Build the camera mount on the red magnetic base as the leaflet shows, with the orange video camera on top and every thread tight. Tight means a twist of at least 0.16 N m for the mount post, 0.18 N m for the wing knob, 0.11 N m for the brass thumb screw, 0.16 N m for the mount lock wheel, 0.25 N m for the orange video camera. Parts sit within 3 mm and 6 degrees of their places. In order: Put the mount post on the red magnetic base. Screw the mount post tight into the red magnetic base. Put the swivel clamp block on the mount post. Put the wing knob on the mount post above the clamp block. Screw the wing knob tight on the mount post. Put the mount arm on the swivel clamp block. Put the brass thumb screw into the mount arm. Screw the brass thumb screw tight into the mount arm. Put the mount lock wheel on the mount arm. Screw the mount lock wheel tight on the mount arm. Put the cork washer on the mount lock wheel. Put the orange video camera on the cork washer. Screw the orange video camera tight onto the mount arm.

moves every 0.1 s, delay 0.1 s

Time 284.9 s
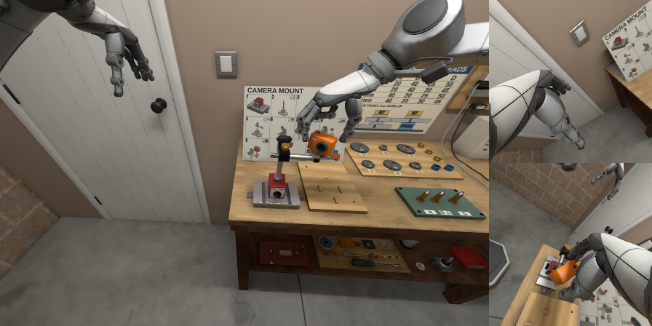C540 R550557344501600500401501513070t511507634i526593636m507594635r489543569e628497278 L437532367500600499493499400104t509510633i525388635m507387635r489387631e375538309

R499499499499440500500r500500501
R499500499499440500500e460507546
R499500499499441499500
R498499499499441498500
R499499499500440498500
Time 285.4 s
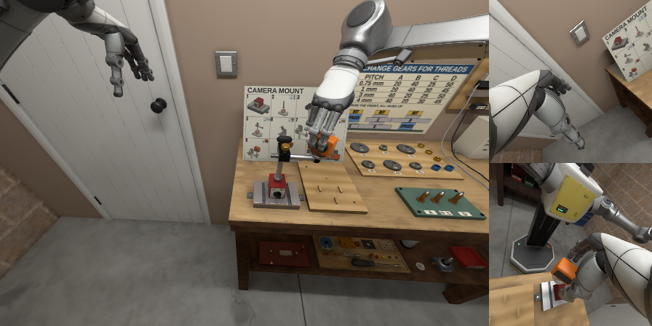C540 R550557344499600501444500417069t512508634i526593636m507594635r489543571e613502300 L437532367500600499493499400104t509510633i525388635m507387635r489387631e375538309

R499500499500440499500e457489519
R499499498500441498500e452467504
R499497498500446498500t500502500i500497500m500497500e453458494
R500497498500455498500t501506500i500493500m500493500e466467491
R501498498500470498500t501509500i500495500m500490500
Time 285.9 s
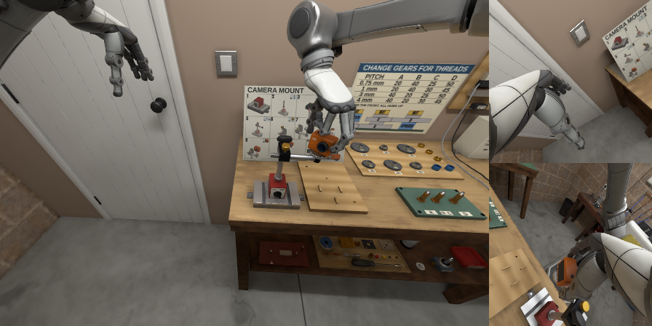C540 R550557344499600500546500411068t512509634i526593636m507593635r489543571e593492306 L437532367500600499493499400104t509510633i525388635m507387635r489387631e375538309

R502499499501486499500t501504500i500495500m500501500
Rt501503500i500495500
R501500500500500499500t500499500i500499500m500499500
R500499499t500507499i500497499m500492499r500500499
Rt501519497i499491499m500486498r500500497
